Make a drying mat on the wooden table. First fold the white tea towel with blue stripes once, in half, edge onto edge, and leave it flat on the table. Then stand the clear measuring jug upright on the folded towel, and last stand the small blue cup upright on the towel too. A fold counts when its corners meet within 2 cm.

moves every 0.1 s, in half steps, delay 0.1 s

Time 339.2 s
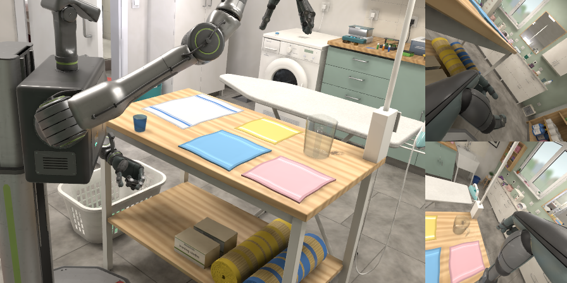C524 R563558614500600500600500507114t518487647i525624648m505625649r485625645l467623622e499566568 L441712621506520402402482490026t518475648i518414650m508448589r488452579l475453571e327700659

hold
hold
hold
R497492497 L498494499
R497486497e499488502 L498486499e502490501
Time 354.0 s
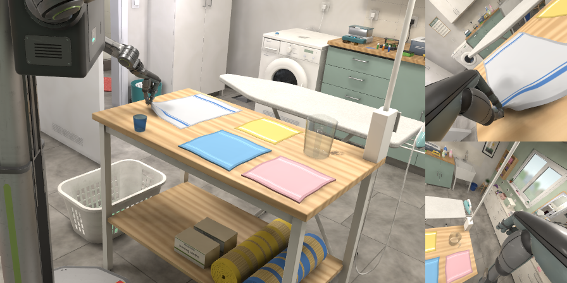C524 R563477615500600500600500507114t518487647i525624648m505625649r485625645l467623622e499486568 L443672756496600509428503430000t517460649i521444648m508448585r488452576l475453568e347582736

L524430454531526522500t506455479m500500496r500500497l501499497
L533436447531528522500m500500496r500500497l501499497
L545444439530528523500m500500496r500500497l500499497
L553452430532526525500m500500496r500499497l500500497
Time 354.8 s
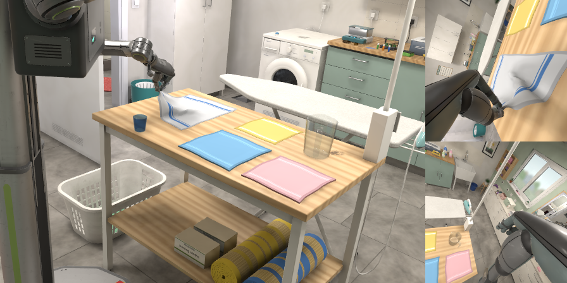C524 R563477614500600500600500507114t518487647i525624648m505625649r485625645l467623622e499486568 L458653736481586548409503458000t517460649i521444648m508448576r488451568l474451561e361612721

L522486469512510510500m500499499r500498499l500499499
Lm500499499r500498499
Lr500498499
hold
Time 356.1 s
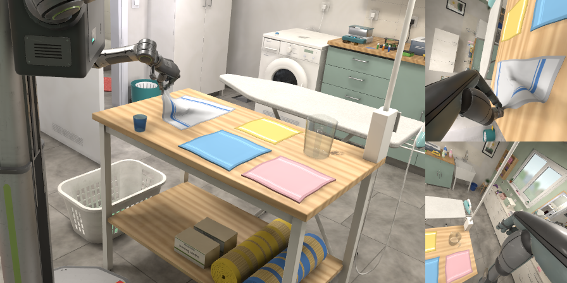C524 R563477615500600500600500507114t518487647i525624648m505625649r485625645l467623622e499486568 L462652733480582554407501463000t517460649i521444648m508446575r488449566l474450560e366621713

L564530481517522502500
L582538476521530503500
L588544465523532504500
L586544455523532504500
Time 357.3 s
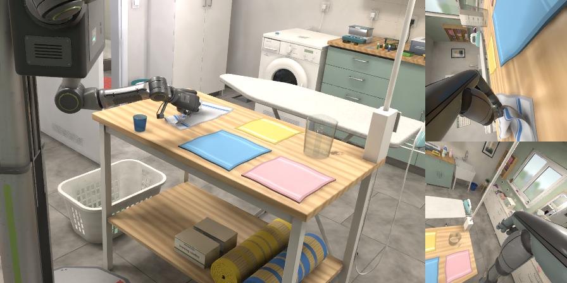C524 R563477614500600500600500507114t518487647i525624648m505625649r485625645l467623622e499486568 L487672707503562579400501503000t516460649i521444648m508446575r488449566l474450560e376644657

L473512466
hold
L497502495
hold
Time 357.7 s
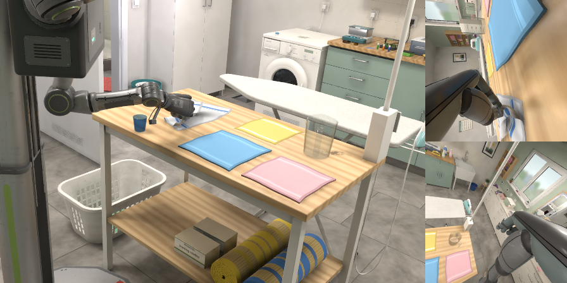C524 R562477614500600500600500507114t518487647i525624648m505625649r485625645l467623622e499486568 L484674703505560580400501505000t516460649i521444648m508446575r488449566l474450560e372643650

hold
hold
L497496497
hold
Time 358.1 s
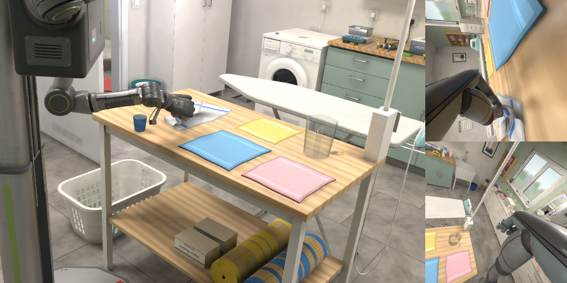C524 R563477615500600500600500507114t518487647i525624648m505625649r485625645l467623622e499486568 L484674703505560580400501505000t516460649i521444648m508446575r488449566l474450560e372643650

hold
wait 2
Lt506460482i507531482m500500501r500500501l500500501
Lt504481492i502508494m500501506r500501502l501502504
Lt502506498i498481501m500503510r500501506l501503508
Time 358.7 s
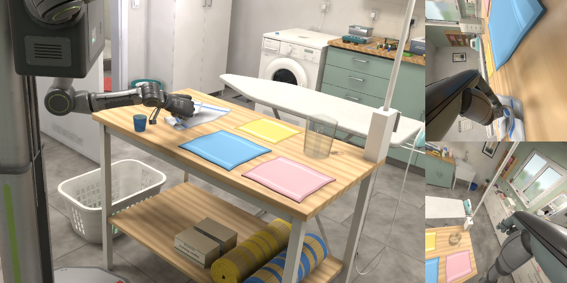C524 R563477615500600500600500507114t518487647i525624648m505625649r485625645l467623622e499486568 L484674703505560580400501505000t516459649i521444648m508446575r488449567l474450561e372643650

Lt501516500i497472501m500501509r500502506l501502505
Lt501520501i497470501m500498505
Lt500512501i499484501m500500503r500500503l500500502
Lt500503500i500497500m500500502r500500502
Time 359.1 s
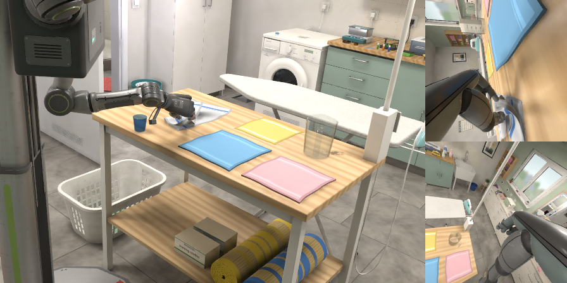C524 R563477615500600500600500507114t518487647i525624648m505625649r485625645l467623622e499486568 L484674703505560580400501505026t518474648i518414649m508447585r488451573l474453567e372643650

Lt500499500r500500502l500500502
Lm500500502r500500502l501500502
Lr500500502
hold
Lr500501501l500500501
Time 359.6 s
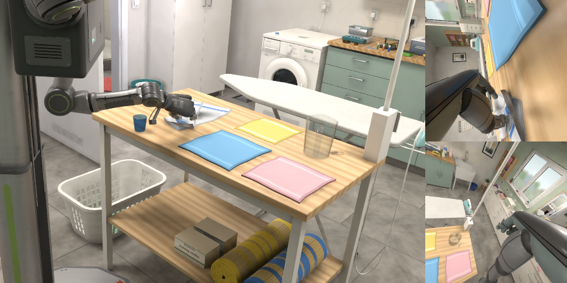C524 R563477615500600500600500507114t518487647i525624648m505625649r485625645l467623622e499486568 L484674703505560580400501505026t518474648i518414649m508448588r488451577l475453570e372643650

L502490494r500501501
L512474486r500501501
L519448487497496497500r500501501
L525424495494488495500
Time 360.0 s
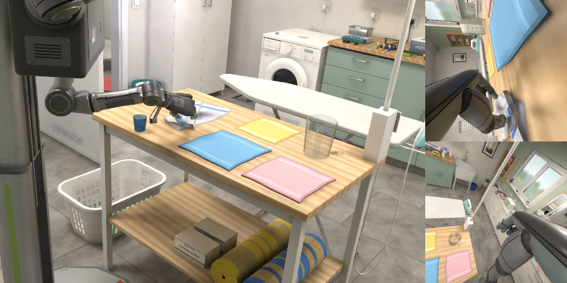C524 R563477615500600500600500507114t518487647i525624648m505625649r485625645l467623622e499486568 L486670702505561579400501505026t518474648i518414649m508448589r488452578l474453571e374644649

L526406512489480491500
L526400528485472487500
L523410544482466484500
L518432558480464483500
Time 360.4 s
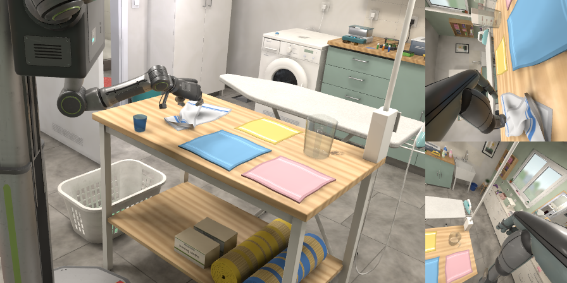C524 R563477614500600500600500507114t518487647i525624648m505625649r485625645l467623622e499486568 L490656705499566575401507492026t518474648i518414649m508448589r488452579l474453571e382645654

L514458570480462483500
L510476580480462483500
L507484583480460483500
L506488585480460483500
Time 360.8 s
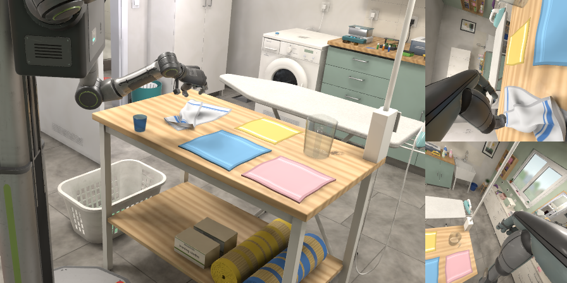C524 R563477615500600500600500507114t518487647i525624648m505625649r485625645l467623622e499486568 L493650719490577563407516466026t518474648i518414649m508448589r488452579l474453571e395643681

L506490585480462483500
L506492585480462483500
L508494586482462481500
L508496586482462481500
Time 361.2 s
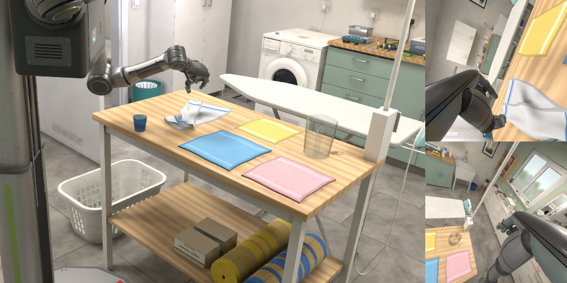C524 R563477615500600500600500507114t518487647i525624648m505625649r485625645l467623622e499486568 L494649734485585550420519443026t518474648i518414649m508448589r488452579l474453571e400634703

L508502586480462483500
L508506586479462482500
L509510587479462482500
L511514589480462480500
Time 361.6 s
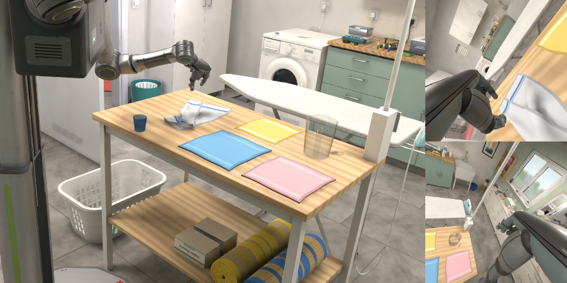C524 R563477615500600500600500507114t518487647i525624648m505625649r485625645l467623622e499486568 L495651747484592537436519426026t518474648i518414649m508448589r488452579l474453571e402626716

L511516589482462481500
L509520590480462483500
L509522590480464483500
L511524589480464480500
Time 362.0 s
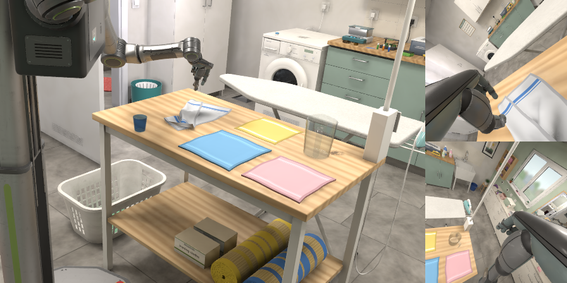C524 R563477615500600500600500507114t518487647i525624648m505625649r485625645l467623622e499486568 L498656764488597519459513410026t518474648i518414649m508448589r488452579l474453571e406613729

L511526589480464480500
L511526589480462480500
L510520580483466483500
L506516563488472487500
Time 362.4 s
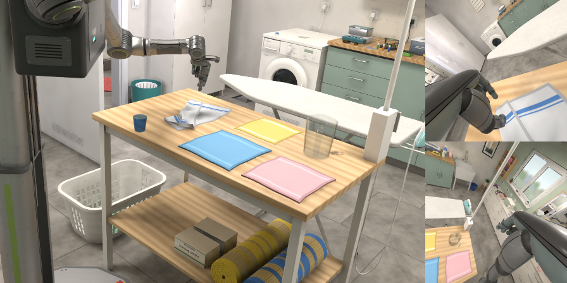C524 R563477615500600500600500507114t518487647i525624648m505625649r485625645l467623622e500486568 L501661780496600505482504402026t518474648i518414649m508448589r488452579l474453571e411606735

L504510541492482491500
L500504518
hold
hold
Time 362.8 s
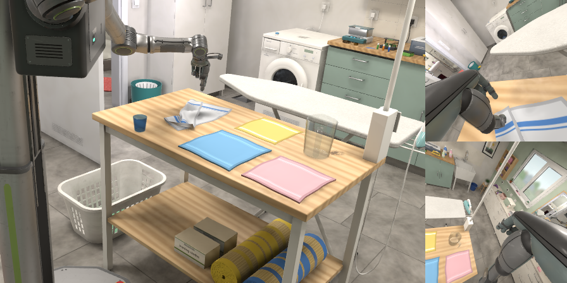C524 R563477615500600500600500507114t518487647i525624648m505625649r485625645l467623622e500486568 L502663785500600501490501400026t518474648i518414649m508448589r488452579l474453571e414604736

hold
hold
L498500499500508500500t500503500i500498500
L497500500500518500500
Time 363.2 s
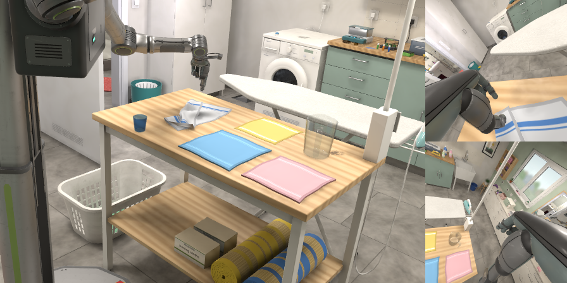C524 R563477615500600500600500507114t518487647i525624648m505625649r485625645l467623622e500486568 L502663785500600501489501401026t518475648i518414649m508448589r488452579l474453571e413604736

L496500502500530500500t500502500
L496500502500538500500
L493502502499544502500
L495502503499546502500
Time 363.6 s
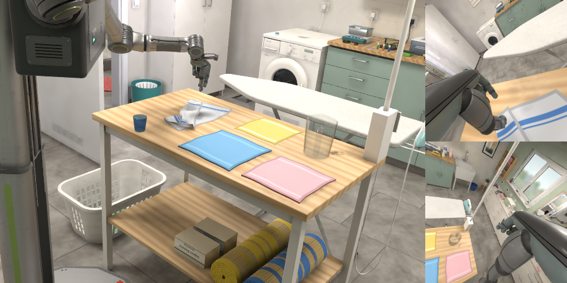C524 R563477615500600500600500507114t518487647i525624648m505625649r485625645l467623622e500486568 L501664786499600501468501405029t518477648i518412649m508448589r488452579l474453571e408602739

L495502503497546500500
L496504502497544500500
L496502502498544499500
L496502502500546500500
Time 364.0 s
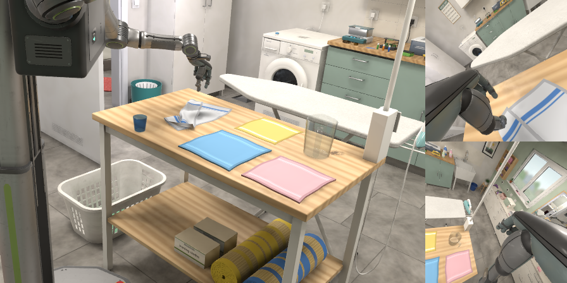C524 R563477615500600500600500507114t518487647i525624648m505625649r485625645l467623622e500486568 L501665786498600500443499418029t518477648i518412649m508448589r488452579l474453571e403599741

L495502503500546500500
L495504503499546502500
L495506503497544500500
L495506503497544500500
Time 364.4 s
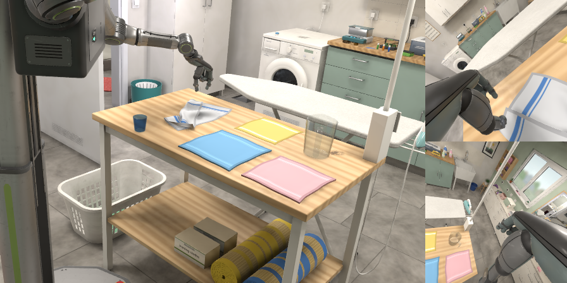C524 R563477615500600500600500507114t518487647i525624648m505625649r485625645l467623622e500486568 L500666787497600500422498437029t518477648i518412649m508448589r488452579l474453571e401596743

L495508503498544499500
L495510503500546500500
L495514503499546502500
L495516503499546502500
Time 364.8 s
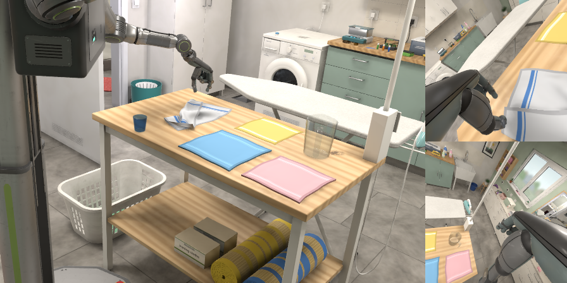C524 R563477615500600500600500507114t518487647i525624648m505625649r485625645l467623622e500486568 L500669788496600500408496461029t518477648i518412649m508448589r488452579l474453571e402594744

L496518505497544500500
L493518505497544500500
L493518505499544502500
L493516505500544500500
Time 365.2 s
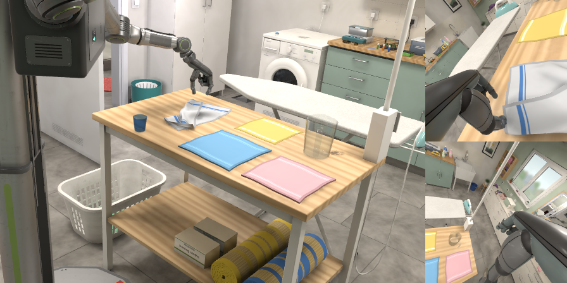C524 R563477615500600500600500507114t518487647i525624648m505625649r485625645l467623622e500486568 L499673790495600499401495487029t518477648i518412649m508448589r488452579l474453571e408595744

L496514502500538500500
L497510500500528500500
L497504497500516500500
hold
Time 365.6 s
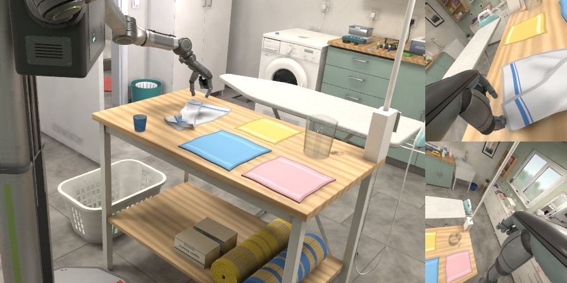C524 R563477615500600500600500507114t518487647i525624648m505625649r485625645l467623622e500486568 L499676790495600500400495506029t518477648i518412649m508448589r488452579l474453571e414595743

hold
hold
L497496497
hold
hold
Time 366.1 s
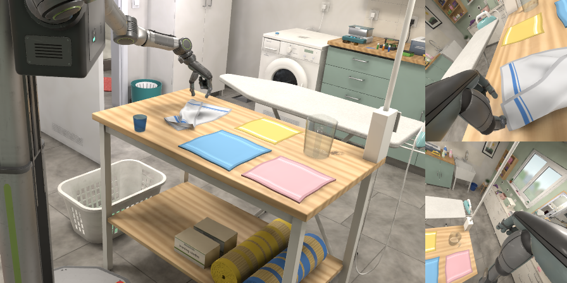C524 R563477615500600500600500507114t518487647i525624648m505625649r485625645l467623622e500486568 L499676790495600500400495507029t518477648i518412649m508448589r488452579l474453571e414595743

L497504497
L497514497
L497520497
L498520499
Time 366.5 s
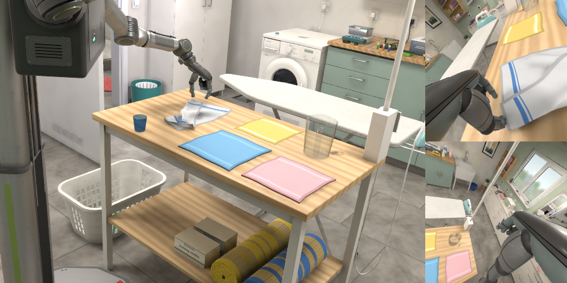C524 R563477615500600500600500507114t518487647i525624648m505625649r485625645l467623622e500486568 L499678790495600500400495507029t518477648i518412649m508448589r488452579l474453571e416596742

L498520499
L497520497
L498514496
hold
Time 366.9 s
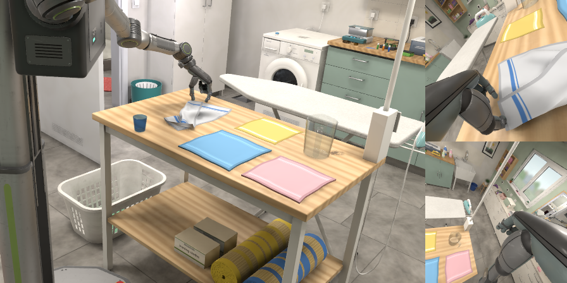C524 R563477615500600500600500507114t518487647i525624648m505625649r485625645l467623622e500486568 L499682791496600500400496507029t518477648i518413649m508448589r488452579l474453571e419597741

hold
Li499499501
hold
L494502498t500498500i499500500
L491502498t500494500i500503500
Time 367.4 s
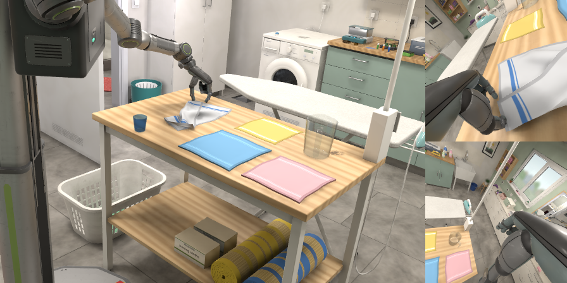C524 R563477614500600500600500507114t518487647i525624648m505625649r485625645l467623622e500486568 L499682790496600500400496507028t518476648i518414649m508448589r488452579l474453571e419597740

L487502500501500498500t500491500i500506500
L484502500t500489500i500510500
L484504500t500498499i500504499
L486504498498500499500t501485496i502517496m500500497r500499498l501500498
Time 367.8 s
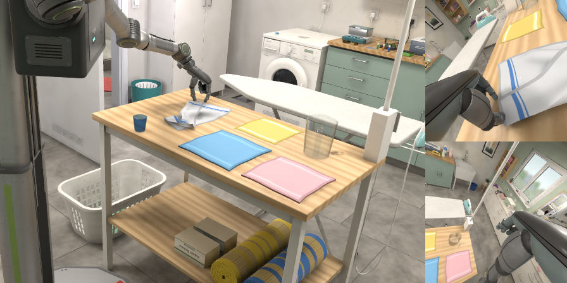C524 R563477614500600500600500507114t518487647i525624648m505625649r485625645l467623622e499486568 L498682791497600500400497507015t518466648i518419649m508448589r488452579l474453571e417597741

L486502498500500497500t503471490i505530490m500500496r500500496l501500497
L486500498500500494500t504464485i506536485
L489496498501500493500t503474489i504523489m500500496r500500497l501500497
L487496497501500493500t502478491i503521491m500500496r500500497l501500497
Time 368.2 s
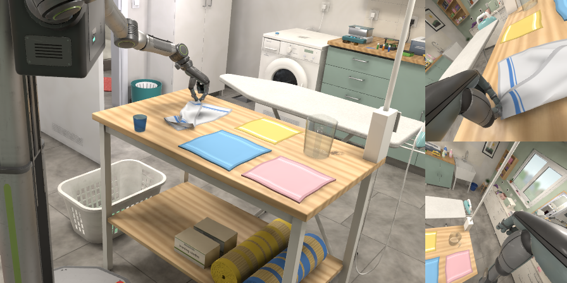C524 R563477615500600500600500507114t518487647i525624648m505625649r485625645l467623622e499486568 L496683791500600500400500507000t519451643i522436645m508448584r488452575l475453568e415598741

L488494495501500493500t502481493i502519492m500500496r500500497
L490496496t503487496i501513495m500500496r500500497l500500497
L494496498500500497500t503492498i500509497m500500496r500499497
Lt502497500i499505499r500499497l500499497
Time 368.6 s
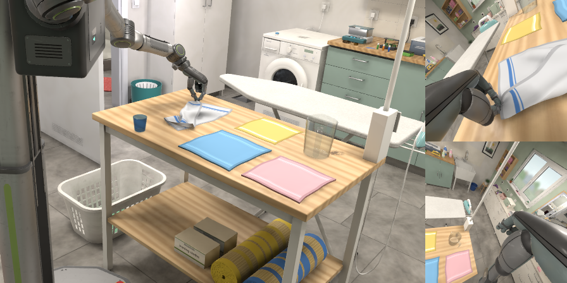C524 R563477614500600500600500507114t518487647i525624648m505625649r485625645l467623622e500486568 L495682791503600500400503507000t517448644i522437646m508448578r489452571l475453564e412598741

Lt502500501i499503500m500500497r499499497
Lt502501501i499501500m500499497l500499498
Lt502502501i499499500m500499498r499498498l500499499
Lt502503502i499498501m500500501r500498500l500499500
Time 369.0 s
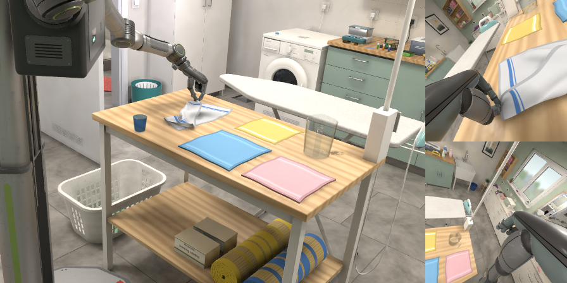C524 R563477614500600500600500507114t518487647i525624648m505625649r485625645l467623622e500486568 L495682791503600500400503507000t517450645i520435647m508447575r488451568l474451561e412598741

Lt501504502i499498501m500500503r500499502l500500502
Lt502494498i501508497m500501504r500500503l501501503
Lt503480492i504522491
L498498496t505469484i507532483m499500500r500500499l501500500
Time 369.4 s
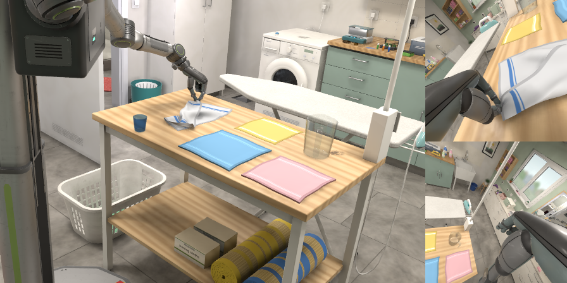C524 R563477614500600500600500507114t518487647i525624648m505625649r485625645l467623622e500486568 L495682791503600500400503507000t518449646i520437647m508448579r488450570l475452564e412598741

Lm500499498r500499497l500499498
Lt505470484m500499497
Li506530483m500499497l500499498
Lr500499498
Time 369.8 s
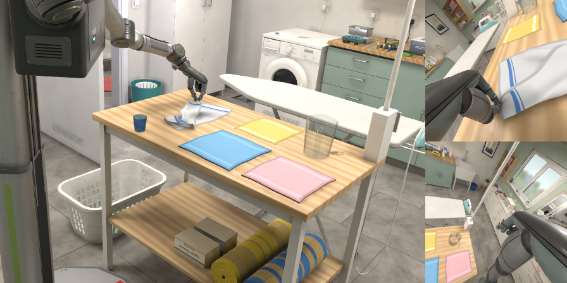C524 R563477615500600500600500507114t518487647i525624648m505625649r485625645l467623622e500486568 L495682791503600500400503507000t517448645i520438647m508446576r488450568l474451561e412598741

hold
L500488497t506470485
L503476497
L505466497i506531483
L505462497
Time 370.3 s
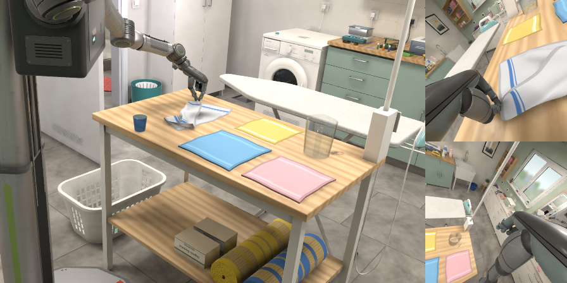C524 R563477615500600500600500507114t518487647i525624648m505625649r485625645l467623622e500486568 L496680791503600500400503507000t517448645i520437647m508446575r488449567l474450561e411597742

L503468497
Lt505469484
Lt506469484
Lt501503503i499497502m500502513r500503512l501503510
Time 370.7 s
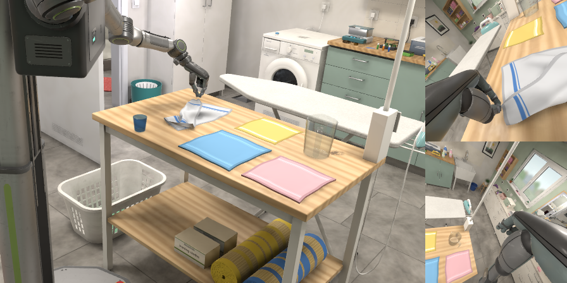C524 R563477614500600500600500507114t518487647i525624648m505625649r485625645l467623622e500486568 L496676791503600500400503507000t517448645i520437647m508446575r488449567l474450561e409595743

Lt501501503i499499502
Lt501501502i500501502
Lt501497499i501505499
Lt503481493i504519492m500500498r500500498l500500498
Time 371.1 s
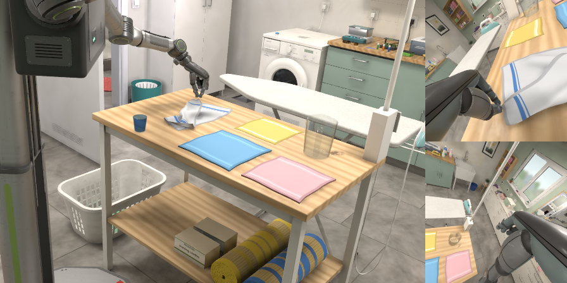C524 R563477615500600500600500507114t518487647i525624648m505625649r485625645l467623622e500486568 L497676791503600500400503507000t517451648i519435650m508448588r488452578l475454571e410595743

Lt503482494i503517493m500500496r500500496l501500497
Lt502489496i501510496
Lt501497499i500503499m500500497r500500498l501500498
L497496495t501502499i500499500
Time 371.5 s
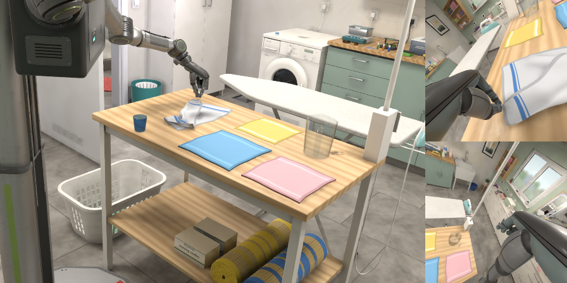C524 R563477615500600500600500507114t518487647i525624648m505625649r485625645l467623622e500486568 L497676791503600500400503507000t517449648i520437649m508448584r489452575l475453568e409595743

L497494495t501514500i499488501m500500502r500500501l500500501
L494494495500498500500t500524500i497477500m500500505r500500502l500500502
L494492495t500524500i498478500m500500505r500500502l500500503
L492494493r500500503
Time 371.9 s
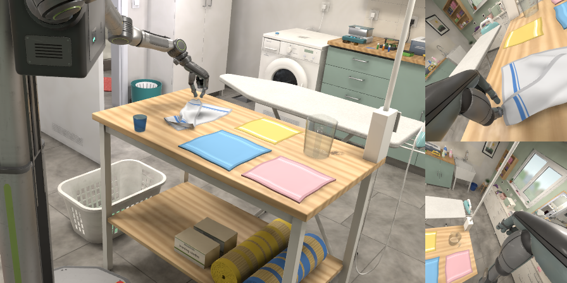C524 R563477615500600500600500507114t518487647i525624648m505625649r485625645l467623622e500486568 L496676790503600500400503506015t518467648i519420650m508448587r489452576l475454569e408595743

L494494495500498500500t500506500i499495500l500500502
L494494495i499499500
L494494495
L494494495501498498500
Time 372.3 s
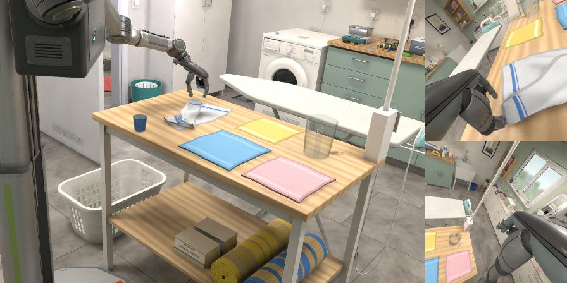C524 R563477615500600500600500507114t518487647i525624648m505625649r485625645l467623622e500486568 L496676790503600500400503505029t517477648i518412650m508448588r489452578l475454571e407595744

L494494495t500499500
L494492495500498500500
L494494495500498500500
L494502495
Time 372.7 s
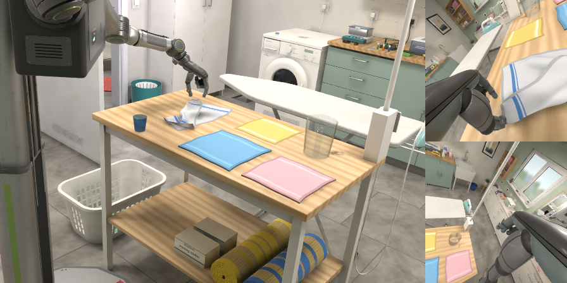C524 R563477615500600500600500507114t518487647i525624648m505625649r485625645l467623622e500486568 L495675790504600500400504504028t518476648i518412650m508448588r489452579l475454571e405595744

L495512496
L495520496
L497524497
L498524496
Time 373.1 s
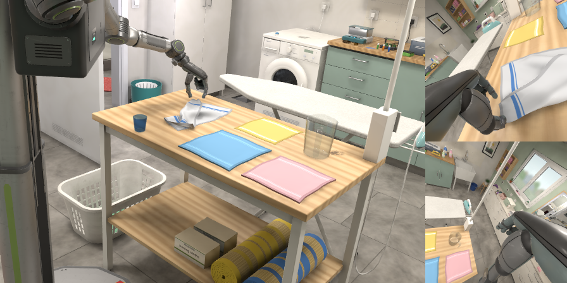C524 R563477615500600500600500507114t518487647i525624648m505625649r485625645l467623622e500486568 L494678789503600500400503504028t518476648i518412650m508448588r489452579l475454571e406596743

L498524496
L498516496
L497508497
hold
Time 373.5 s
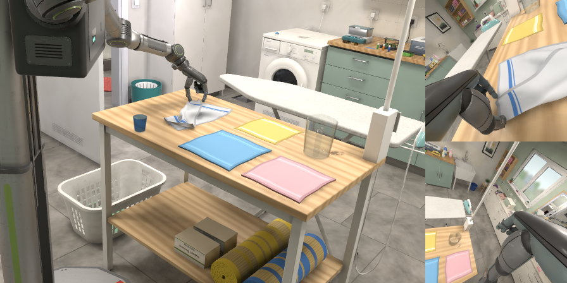C524 R563477615500600500600500507114t518487647i525624648m505625649r485625645l467623622e500486568 L495682789503600500400503504028t518476648i518412650m508448588r489452579l475454571e408598741

Li500501499
hold
Li500502499
L494500498500500497500t500497500i500504500
L491500498499500492500t500496500
